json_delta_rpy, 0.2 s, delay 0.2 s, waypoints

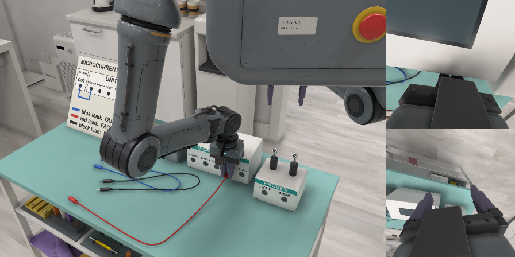R 501 -65 974, 0 0 -100, 0 -100 0, 94. L 281 127 828, 9 -4 -100, -38 -93 0, 11. Base. Camera -560 128 1549, 83 10 -55, 10 -99 -4

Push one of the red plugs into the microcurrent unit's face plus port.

{"right": {"position": {"x": -0.6, "y": 0.4, "z": -0.5}}, "left": {"position": {"x": -2.5, "y": 1.5, "z": -0.6}, "rotation": {"roll": 0.2, "pitch": 0.7, "yaw": 0.1}, "grip": 0.28}, "base": {"forward": -0.7, "left": 0.8, "turn_left": 0.0}}
